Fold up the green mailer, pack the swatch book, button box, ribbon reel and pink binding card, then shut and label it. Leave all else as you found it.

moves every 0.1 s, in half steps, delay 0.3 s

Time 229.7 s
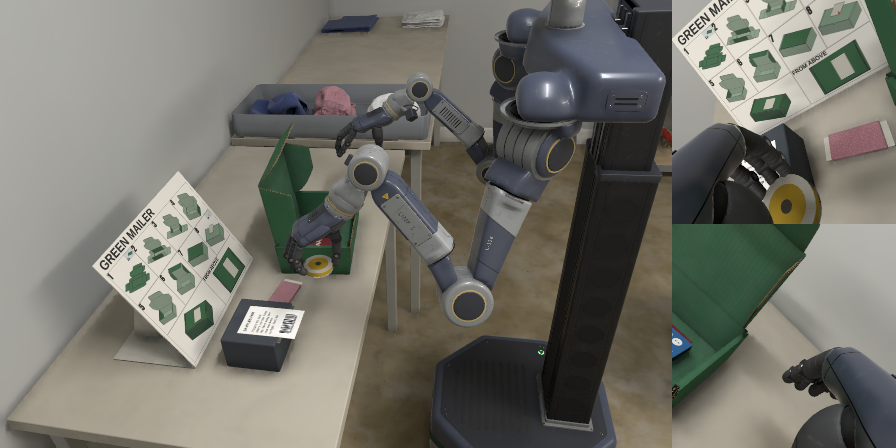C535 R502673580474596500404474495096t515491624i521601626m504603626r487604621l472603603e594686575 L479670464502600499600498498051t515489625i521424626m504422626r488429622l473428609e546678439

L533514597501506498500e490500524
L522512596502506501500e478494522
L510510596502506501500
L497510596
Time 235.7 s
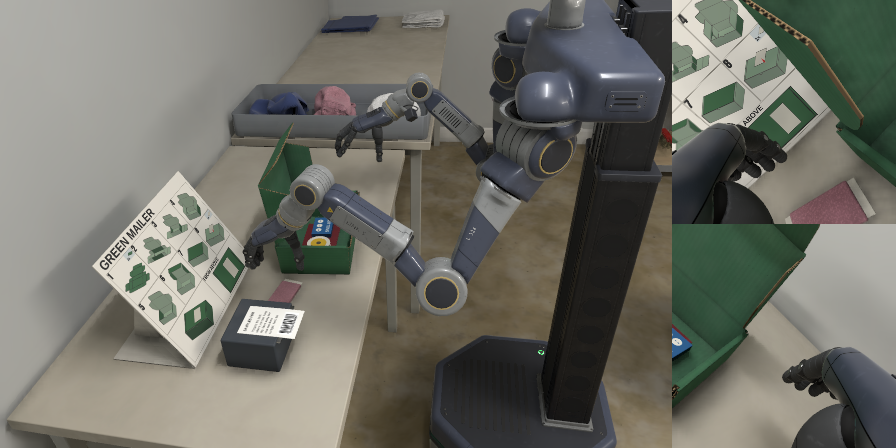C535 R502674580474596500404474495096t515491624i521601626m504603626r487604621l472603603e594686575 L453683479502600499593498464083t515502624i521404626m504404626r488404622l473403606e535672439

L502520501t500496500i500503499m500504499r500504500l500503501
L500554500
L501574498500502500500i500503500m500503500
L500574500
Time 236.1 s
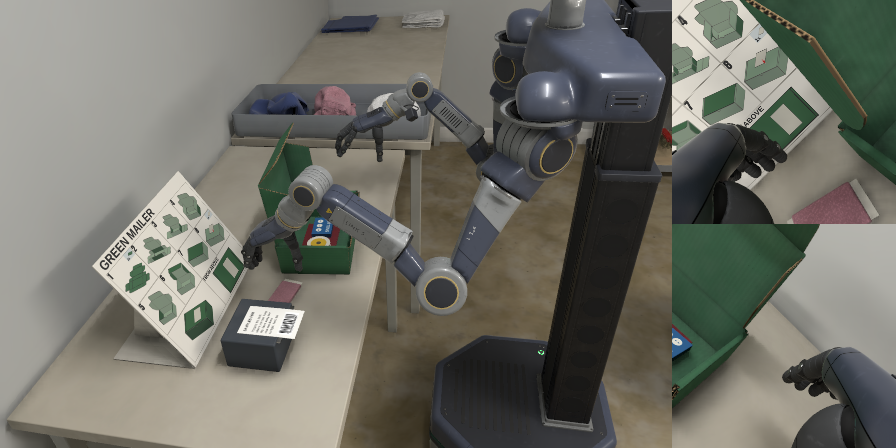C535 R502673580474596500404474495096t515491624i521601626m504603626r487604621l472603603e594686575 L453685480501600499593498463081t515501624i521405626m504405625r488405622l473405607e536673440

L500562500
L503544499e517508499
L503526499
hold
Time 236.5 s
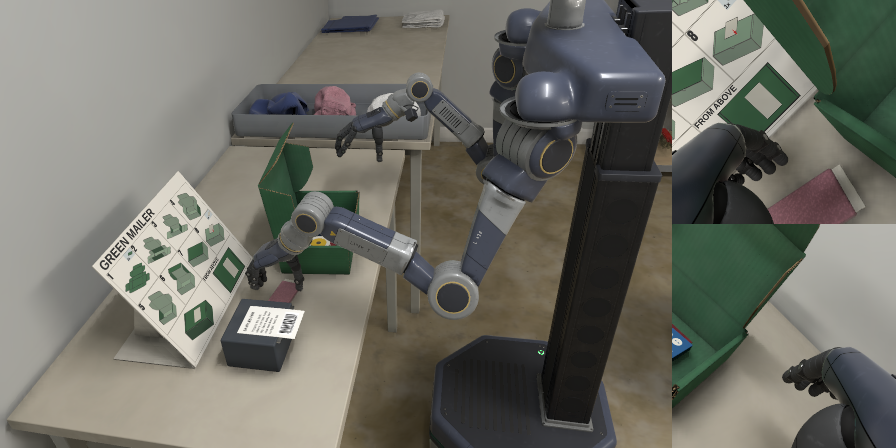C535 R502673580474596500404474495096t515491624i521601626m504603626r487604621l472603603e594686575 L453701480502600499593498462075t515498624i521408626m504408625r488407622l474410609e543677441

L502502501
hold
hold
Lt500493501i500504500m500505500r500504500l499504500
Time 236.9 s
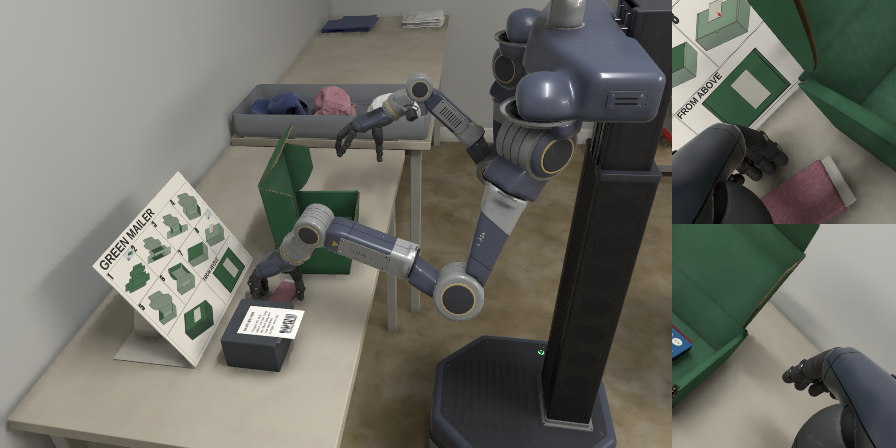C535 R502673580474596500404474495096t515491624i521601626m504603626r487604621l472603603e594686575 L453704479501600499593498463075t515498624i521408626m504408625r488407622l474410609e544678441

hold
Lt500494500i500504500m500505500r500504500l499502500
Li500504500m500505500r500504500l499498499
Lt500497500i500504500m500505500r500504500l499497498
Lt500496500i500504500m500505500r500505500l499495498
Lt500496500i500504500m500505500r500505500l499492498
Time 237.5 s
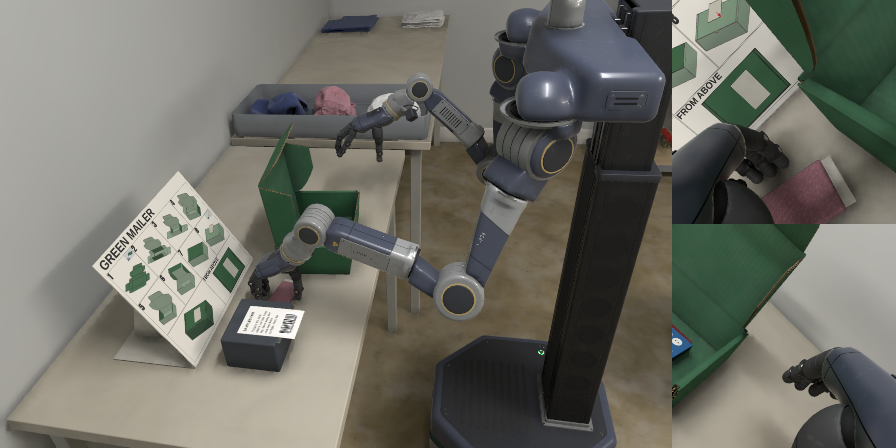C535 R502673581474596500404474495096t515491624i521601626m504603626r487604621l472603603e594686575 L453704479501600499593499462063t515491624i521413626m504413625r488413622l474417611e544678441

Lt500496500i500504500m500505500r500505500
Lt500496500i500504500m500505500r500505500
Lt500496500i500505500m500505500r500505500
Lt500496500i500505500m500505500r500505500
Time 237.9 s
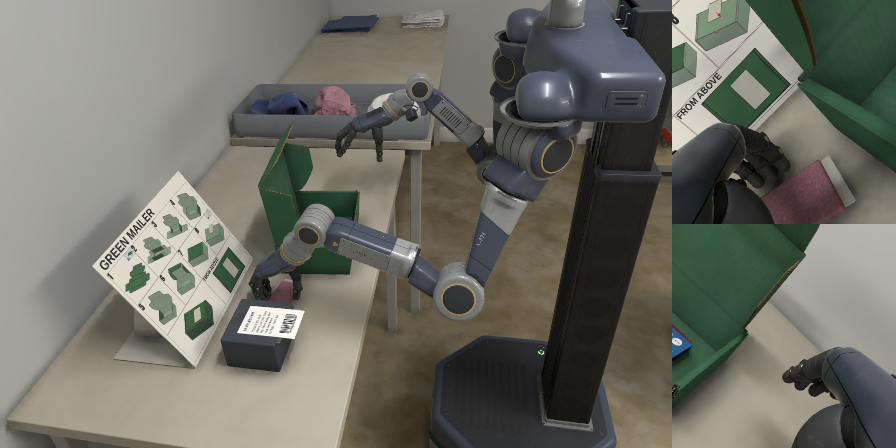C535 R502673581474596500404474495096t515491624i521601626m504603626r487604621l472603603e594686575 L453704479501600499593498462055t515487624i521416626m504419625r488418622l473413610e544678441

Lt500501500i500505500m500499500r500505500
Li500505500m500499500r500506500
Li500505500r500500499
Li500506500
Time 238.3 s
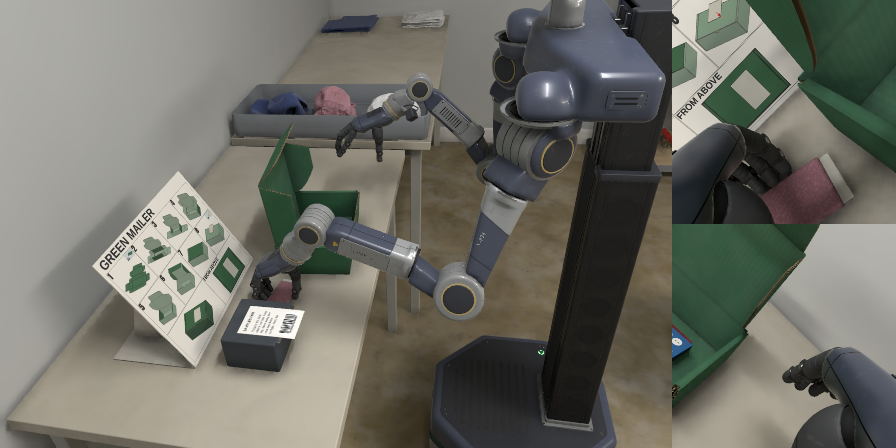C535 R502673581474596500404474495096t515491624i521601626m504603626r487604621l472603603e594686575 L453704479501600499593499463048t516485625i521420626m504423626r488424622l473409609e544678441

Li500506500
Lt500496500i500502500m500501500
L503490499t500487498i500505498m500504499r500501500
L504472499t501479497i500509498m500506499l500501500
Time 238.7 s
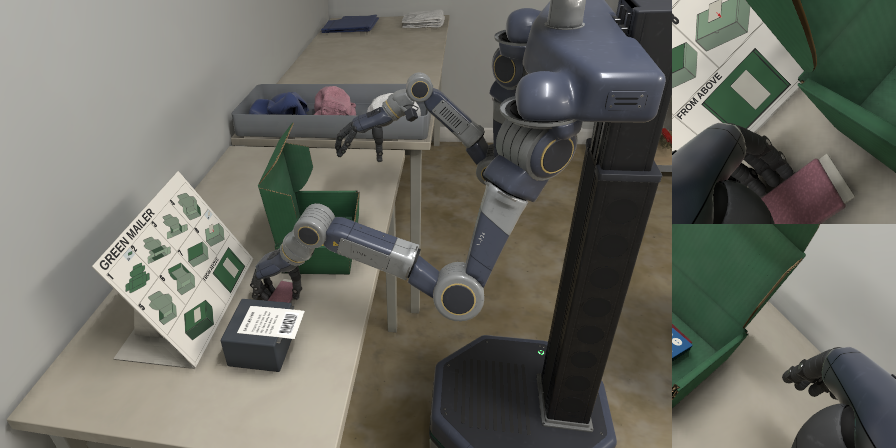C535 R502673581474596500404474495096t515491624i521601626m504603626r487604621l472603603e594686575 L453704479501600499593499463048t516487625i521425626m504422625r488425621l473409609e544678441

L502444501t502478496i500512498m500505499r500502500
L501416503i499514498m500507499l500501500
L513410504500498500500t501479496i499515497r500502500l500502501
L535426508500496500500r500502500
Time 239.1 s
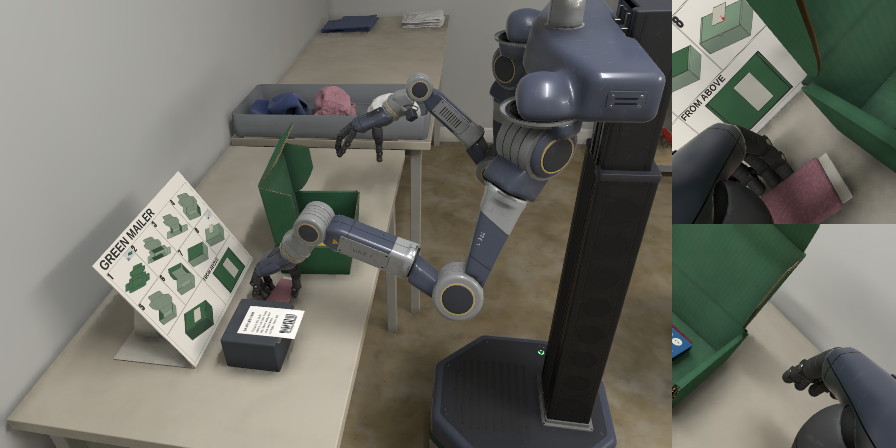C535 R502673580474596500404474495096t515491624i521601626m504603626r487604621l472603603e594686575 L453698479501600499593498462044t515483624i521424625m504424625r488425621l473411609e542676441

L557446513500494500500r500502500
L574464519500492500500r500502500l500499500
L587474523500490500500e530518506
L597480526501490498500
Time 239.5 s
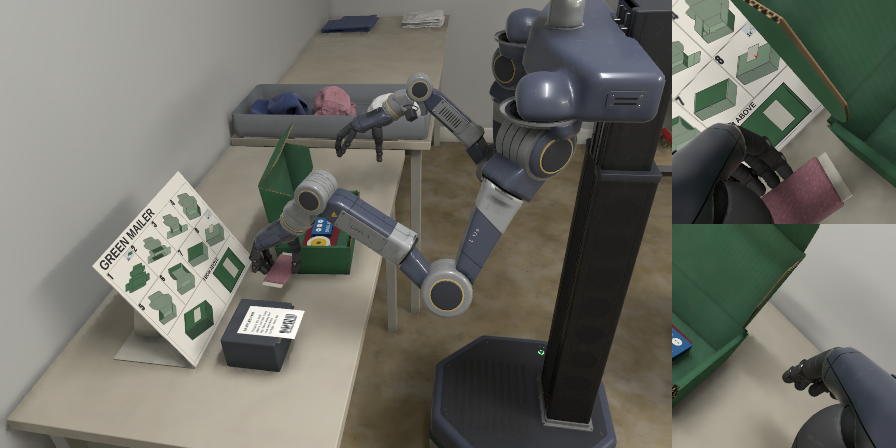C535 R502673580474596500404474495096t515491624i521601626m504603626r487604621l472603603e594686575 L458683481501600499594499465044t516483624i521425625m504425625r488426621l473412610e539675440

L594484529501490498500
L581490540499490497500
L559494556499490497500
L537496572500488500500
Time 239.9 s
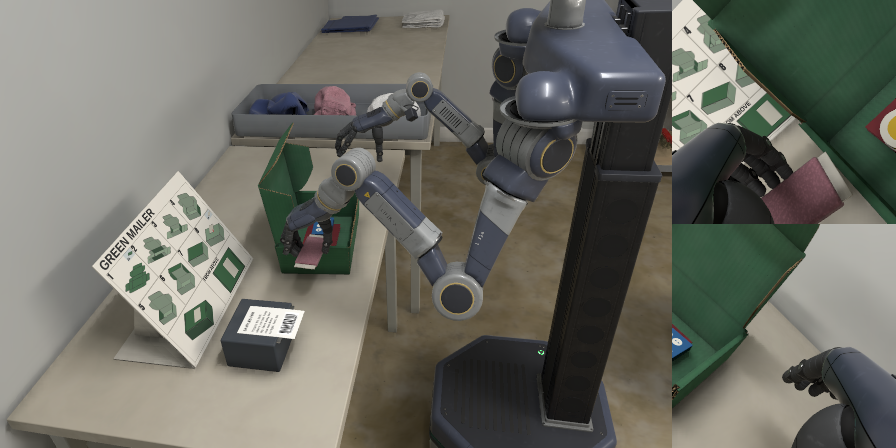C535 R502673580474596500404474495096t515491624i521601626m504603626r487604621l472603603e594686575 L478677486501600500596499472044t516483624i521425625m504425625r488426621l473412610e547679443

L514496585500488500500
L495498595501490498500
L484500598501490498500
L480502597500490500500e442466552
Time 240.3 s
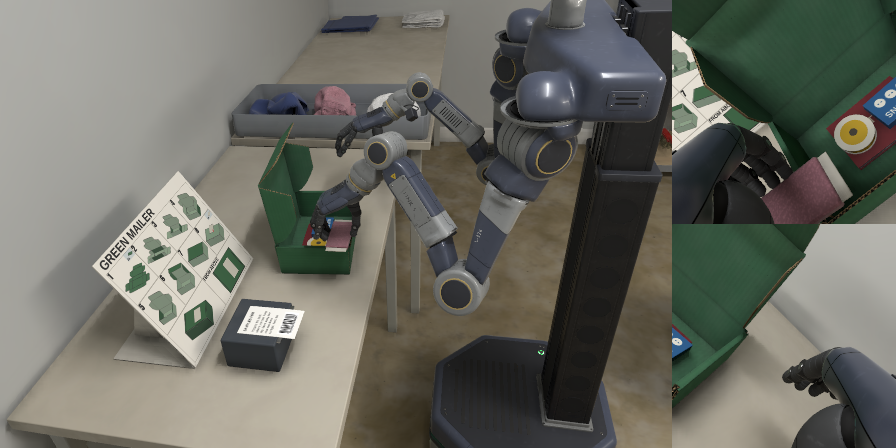C535 R502673581474596500404474495096t515491624i521601626m504603626r487604621l472603603e594686575 L489676502501600499598499481044t516483624i521425625m504425625r488426621l473412610e543678450

L467508584e453466545
L448516567502496501500
L444534549502498501500
L457556528
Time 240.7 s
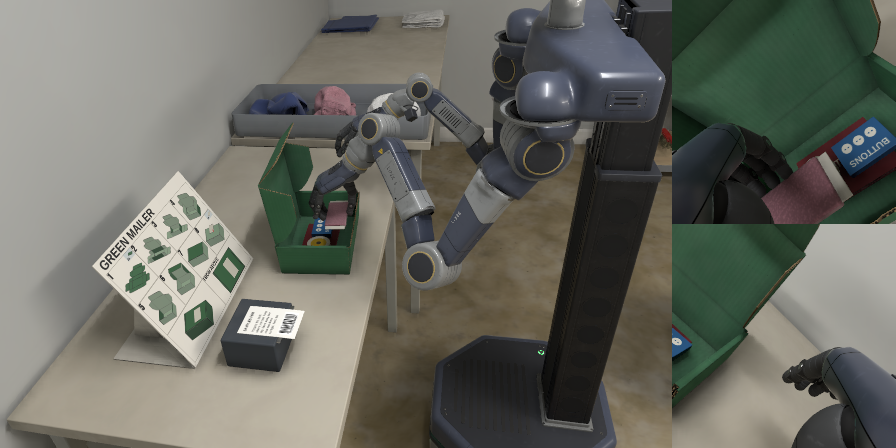C535 R502674581474596500404474495096t515491624i521601626m504603626r487604621l472603603e594686575 L484676521502600499599498488044t516483624i521425625m504425625r488426621l473412610e530671461

L475566511
L493564502
L501554496
L503540492
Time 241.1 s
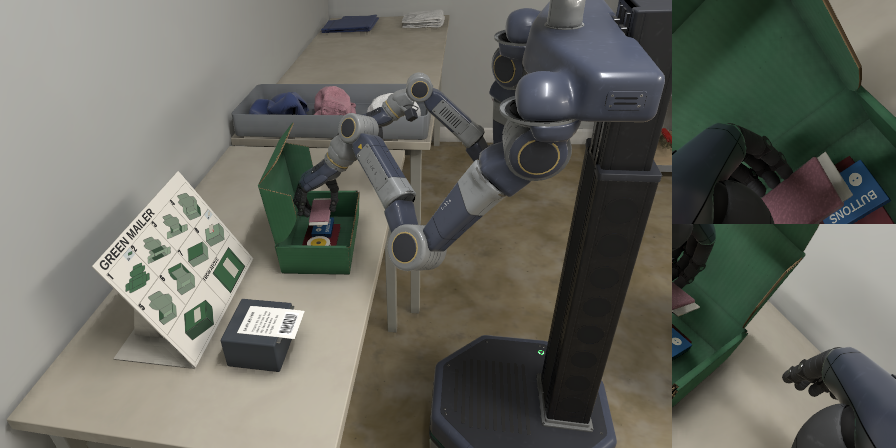C535 R502674581474596500404474495096t515491624i521601626m504603626r487604621l472603603e594686575 L473688531502600499599498489044t516483624i521425625m504425626r488426621l473412610e529670464

L502524494
L501510496
hold
hold
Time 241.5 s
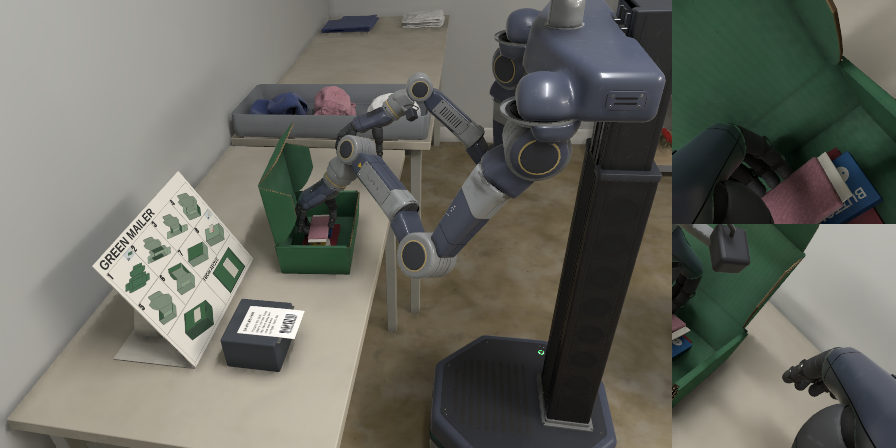C535 R502673581474596500404474495096t515491624i521601626m504603626r487604621l472603603e594686575 L473697531502600499599498489044t516483624i521425625m504425626r488426621l473412610e533673463

hold
R469510498492488497500t500510501i500495500m500493500r500491500l500496502 Lt500489498i500507499m500503499
R439520499484476497500t500513501i500491500m500489500r500487500l500493504 L503492497t501500500i500501500m500501500r500501500l500499500
R432524500480472496500t499512500m500489500r500488500e458476562 L512454496t500501500i500498500m500498500r500498500e484488499
